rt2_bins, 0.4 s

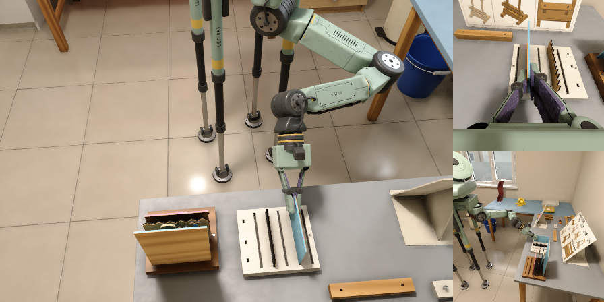R 758 -173 71, 78 -25 -58, -28 -96 5, 3. Base. Camera 1125 -472 924, -55 19 -81, 35 94 -1

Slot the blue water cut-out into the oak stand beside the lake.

0 129 129 165 128 128 128 255 128 128 128
